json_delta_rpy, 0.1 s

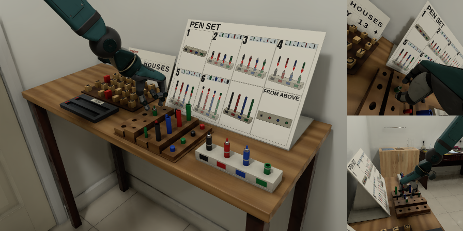R 615 22 874, 0 0 -100, 100 1 0, 16, tips 15 25 124, 15 69 126, 6 43 74. Camera 322 -692 1257, 39 78 -48, 88 -48 -7

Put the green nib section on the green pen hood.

{"arm": {"position": {"x": 0.0, "y": 0.1, "z": -2.3}, "grip": 0.13, "thumb": {"thumb_x": -0.1, "thumb_y": 3.0, "thumb_z": -1.0}, "index": {"index_x": 0.1, "index_y": -4.0, "index_z": -1.0}}}
